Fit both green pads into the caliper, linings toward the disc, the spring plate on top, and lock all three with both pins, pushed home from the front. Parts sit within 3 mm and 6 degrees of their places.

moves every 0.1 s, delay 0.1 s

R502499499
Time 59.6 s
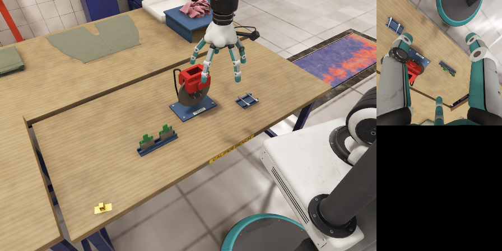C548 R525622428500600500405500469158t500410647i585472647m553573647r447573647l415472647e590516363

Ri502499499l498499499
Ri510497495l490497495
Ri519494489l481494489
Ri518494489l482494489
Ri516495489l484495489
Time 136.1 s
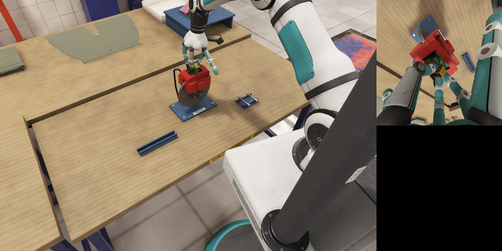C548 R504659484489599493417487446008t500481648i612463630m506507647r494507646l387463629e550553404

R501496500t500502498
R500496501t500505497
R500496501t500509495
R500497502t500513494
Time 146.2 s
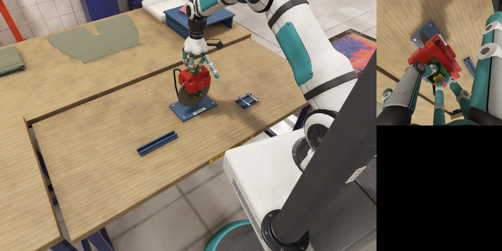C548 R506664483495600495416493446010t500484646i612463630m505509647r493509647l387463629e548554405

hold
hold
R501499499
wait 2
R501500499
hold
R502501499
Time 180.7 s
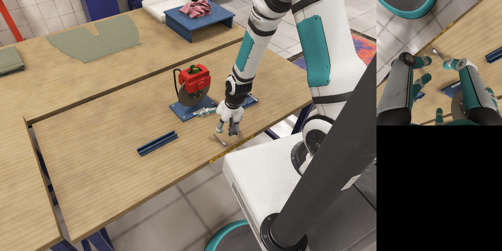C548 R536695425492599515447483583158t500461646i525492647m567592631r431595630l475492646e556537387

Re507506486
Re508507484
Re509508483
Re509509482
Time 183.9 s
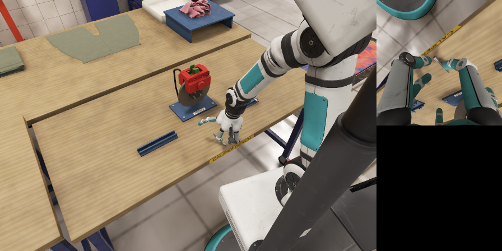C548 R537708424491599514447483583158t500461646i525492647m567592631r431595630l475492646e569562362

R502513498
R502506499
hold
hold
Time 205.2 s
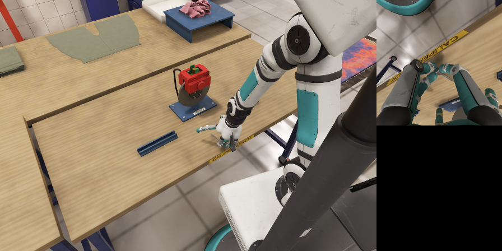C548 R536716423486597518443478579155t500477648i514495648m569594630r431595630l488496647e565565369

R496495510502500502500
R496496510
R498497507501500501500
R499498504
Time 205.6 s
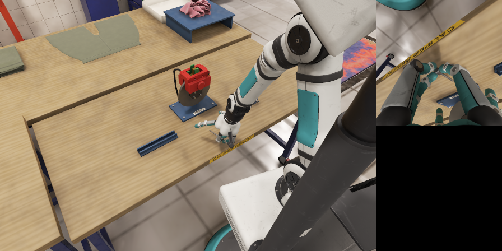C548 R534714428484597520443475578155t500477648i514495648m569594630r431595630l488496647e566565369

R500498502
hold
hold
hold
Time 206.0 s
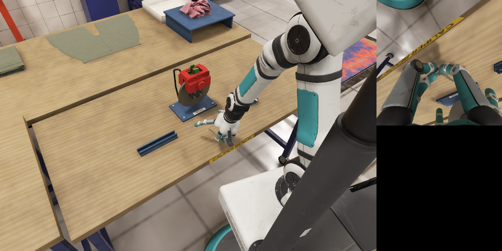C548 R534714428484597520443474578155t500477648i514495648m569594630r431595630l488496647e566565369

R506497506
R512495514501501501500
R518494521501502501500
R521493524501502501500
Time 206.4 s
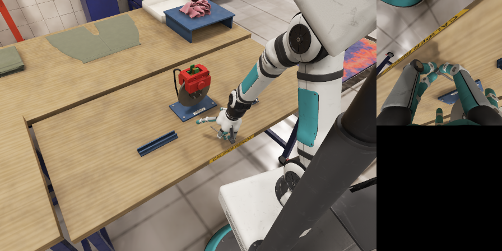C548 R536713432484596521444473578155t500477648i514495648m569594630r431595630l488496647e567565370

R521493527502502501500
R522494527502502500500
R522496527501502500500
R522497526
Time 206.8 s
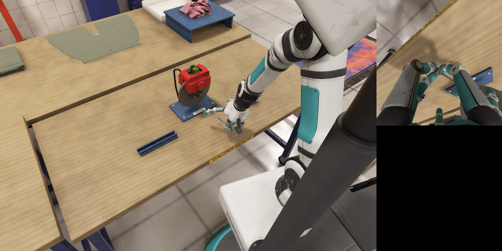C548 R545710444483596523446472579155t500477648i514495648m569594630r431595630l488496647e570566373

R522498527501501500500
R522498527501502500500
R523498527
R523498527501501501500
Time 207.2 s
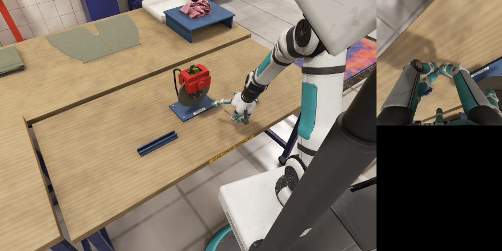C548 R554710456483596524448471581155t500477648i514495648m569594630r431595630l488496647e574569379

R523498527
R522498526501501500500
R521498527
R521498527501501500500
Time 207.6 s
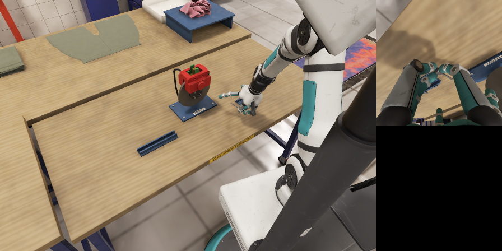C548 R564709468483595525449470581155t500477648i514495648m569594630r431595630l488496646e578572385

R523498528501501500500
R522498525501501500500
R517499520
R511499513
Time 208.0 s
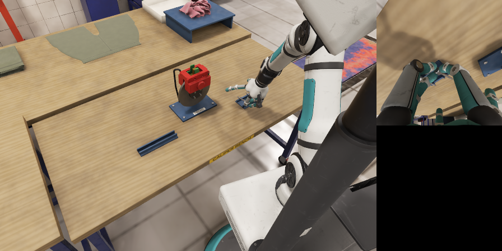C548 R572709479483595526450469581155t500477648i514495648m569594630r431595630l488496646e581576391

R505499506
hold
hold
hold
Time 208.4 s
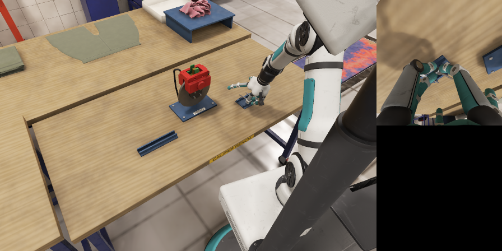C548 R574709482483595526450469581155t500477648i514495648m569594630r431595630l488496646e583578393

hold
hold
hold
R499499499
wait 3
R500501500t500504499i497500498l500500501
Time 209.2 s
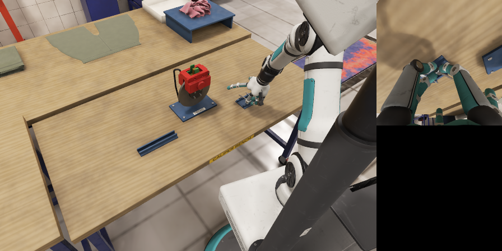C548 R574709482483595526450469581155t500477648i514495648m569594630r431595630l488496646e582578393

R500502500
R500504499i498500499l501500500
R500505499t500502499
R500506499
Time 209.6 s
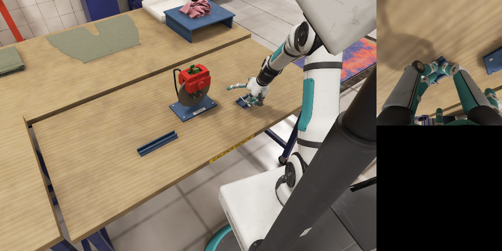C548 R574710482483595526450469581152t500481647i512495647m569594630r431595630l488496647e582578394

R500506499
R500505499
R501505499
R501505499
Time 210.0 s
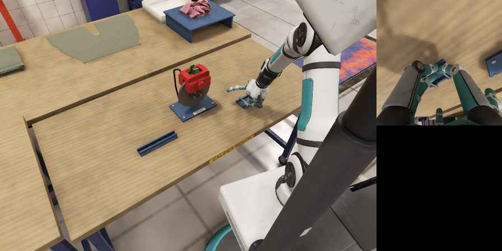C548 R573713482483595526450469581152t500482646i512495647m569594630r431595630l489496647e582579395

R501506499
R500504499
R500502500
hold
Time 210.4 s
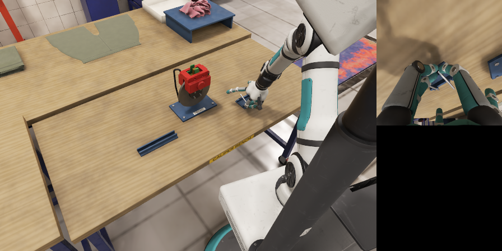C548 R574716482483595526450469581152t500482646i512495647m569594630r431595630l489496647e582581397

hold
hold
hold
R501499499
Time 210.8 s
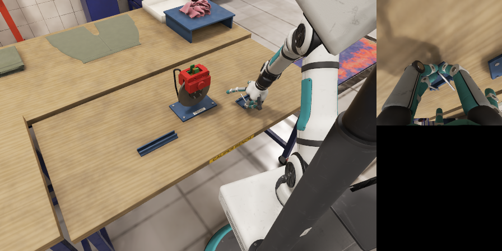C548 R574716482483595526450469581152t500482646i512495647m569594630r431595630l489496647e582581397

R501498499
hold
R501498499
R500498499
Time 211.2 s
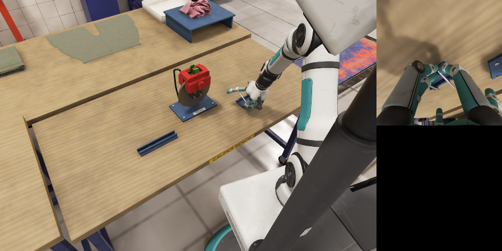C548 R574715482483595526450469581152t500482646i512495647m569594630r431595630l489496647e582581397

R500497500
hold
R501498499
hold
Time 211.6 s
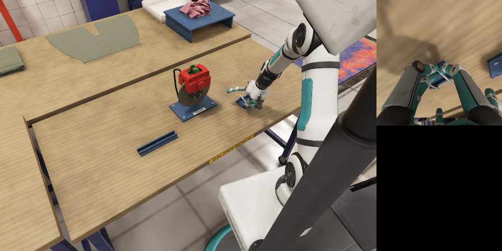C548 R574715482483595526450469581152t500482646i512495647m569594630r431595630l489496647e582580396

hold
hold
Rt500489500i506500500l494498500
hold
Rt500490500i506499500l494498500
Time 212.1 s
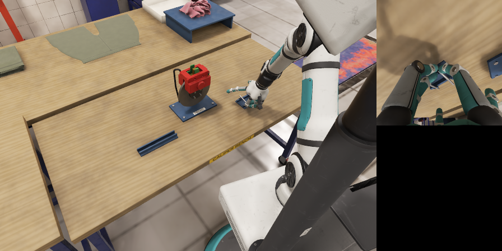C548 R574715482483595526450469581153t500480646i513495647m569594630r431595630l488496647e582580396

Ri506498500l494498500
Ri506498500l494498500
Ri506498500l494498500
Ri505498500l494498500
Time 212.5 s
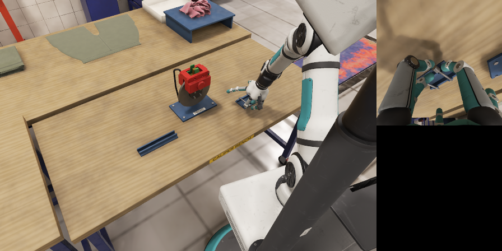C548 R574715482483595526450469581158t500470646i520493647m569594630r431595630l480494647e582580396

Ri503499500l496499500
hold
hold
R501500499
R501501499499499500500
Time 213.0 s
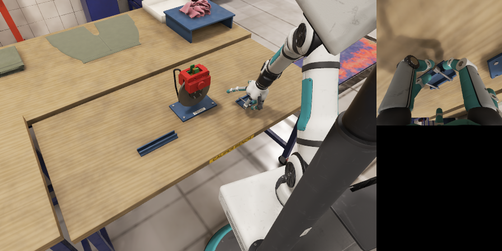C548 R574715482483595526450469581158t500470646i525492647m569594630r431595630l475492647e582580396

R501503499499498499500
R501503499499498499500
R501503498499498499500
R501503498499498500500
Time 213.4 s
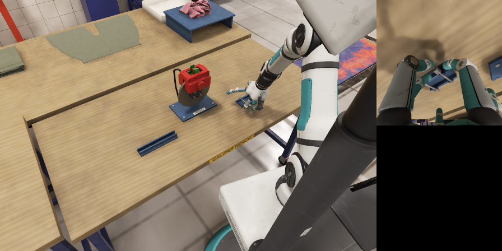C548 R574716482484596525448471580158t500470646i525492647m569594630r431595630l475492647e582581397

R501503498499498500500
hold
hold
hold
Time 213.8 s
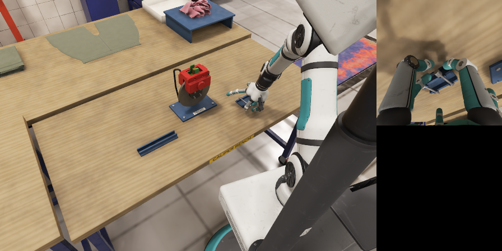C548 R574717481483596523446472580158t500470646i525492647m569594630r431595630l475492647e583582398

R500500500
R501501500500499500500
R501501499
R501500499500499500500
hold
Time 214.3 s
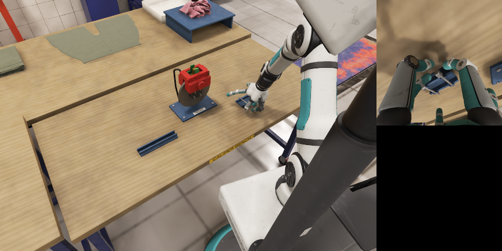C548 R574718481483596522446472579158t500470646i525492647m569594630r431595630l475492647e583582398

hold
Rt500506500i494502500l506502500
hold
Ri494502500l506502500
Ri494502500l506502500
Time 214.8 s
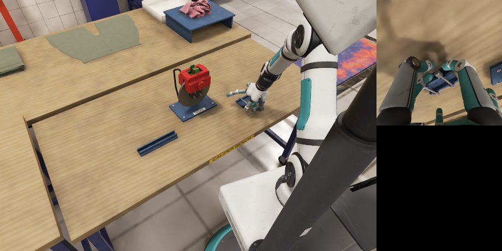C548 R575718481483596522445472579157t500474646i521493647m569594630r431595630l478493647e583582398

Ri494502500l506502500
Ri494502500l506502500
Ri494502500l506502500
Ri494502499l506502499
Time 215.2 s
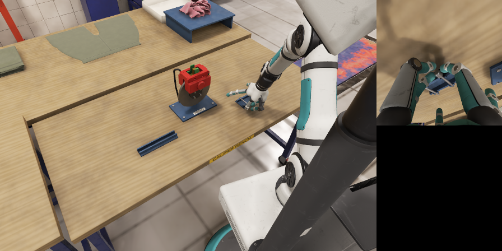C548 R575718481483596522445472579156t500476646i515495647m569594630r431595630l485495647e583582398

Ri494502499l506502499
Ri494502499l506501499
Ri494501499
Ri492501498l507500498
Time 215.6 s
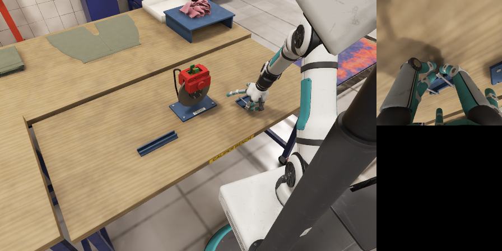C548 R575718481483596522445472579156t500476646i513497649m569594630r431595630l487497649e583582398

Rt500508500i489501495l510500497
Ri488501494l510500496
hold
Rl511500495
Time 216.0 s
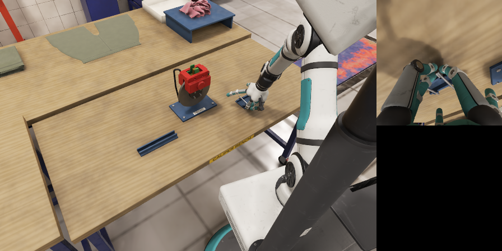C548 R575718481483596522445472579152t500481646i512497650m569594630r431595630l487496650e583582398

Ri490501495
hold
Rl511501495
hold
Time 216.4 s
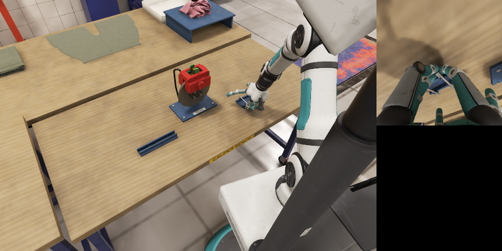C548 R575718481483596522445472579151t500484646i512497649m569594630r431595630l487496650e583582398

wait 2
R500496500
R500492500
R500487499
R501485498
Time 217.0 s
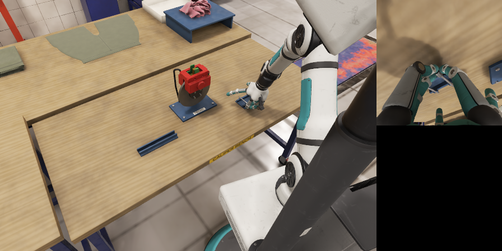C548 R574717482483596522445472579151t500484646i512497650m569594630r431595630l487496650e583582398

R501483498
R502484498
R501488498
R501492498
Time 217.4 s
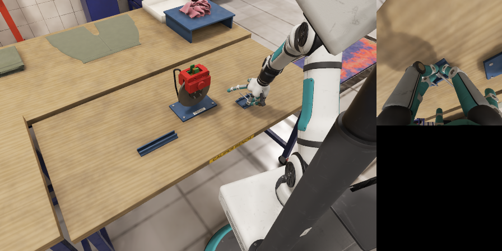C548 R575710481483596523445472579151t500484646i512497650m569594630r431595630l487496650e583579394

R501495498
hold
hold
hold
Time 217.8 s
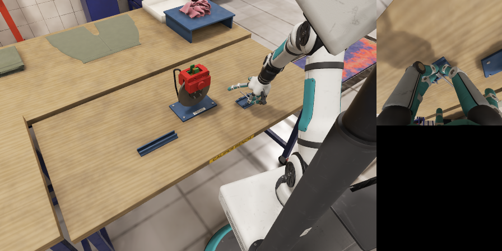C548 R575708481483596522445472579151t500484646i512497650m569594630r431595630l487496650e583577393

R500491498
R500481497499500499500
R498472495499501499500
R496468494
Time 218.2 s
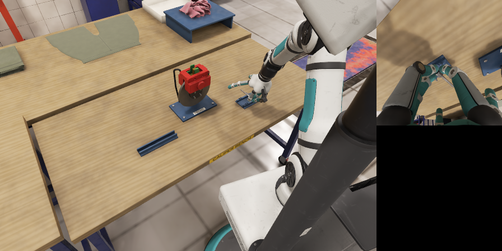C548 R575703480484596522445473579151t500484646i512497650m569594630r431595630l487496650e583576391

R494467493499501500500
R493467493
R490467492
R487468491
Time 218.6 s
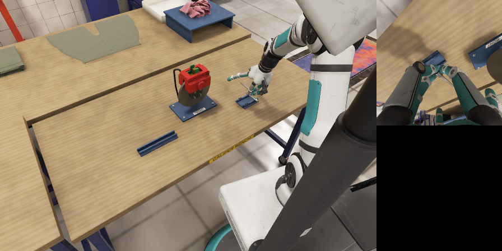C548 R572689477485597521446474580151t500484646i512497650m569594630r431595630l487496650e581570382

R484470489
R481473488
R479475488
R476478487
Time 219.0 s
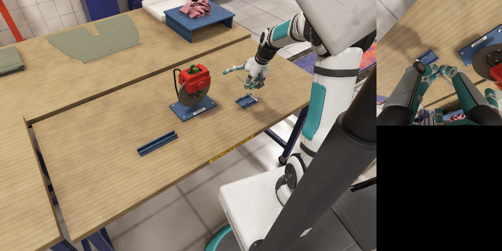C548 R564677473485597521446474580151t500484646i512497650m569594630r431595630l487496650e579565373

R475480487
R473482487499500500500
R472484487
R471487487500500500500
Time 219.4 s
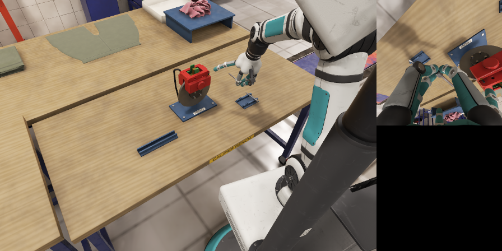C548 R553669467485597521446475580151t500484646i512497650m569594630r431595630l487496650e577563365

R471490485
R470493485
R470497485
R469500485
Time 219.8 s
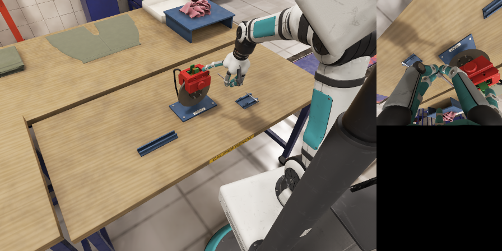C548 R540666462485597521446475580151t500484646i512497650m569594630r431595630l487496650e575561360

R470501484
R470502485
R470503489
R471504493
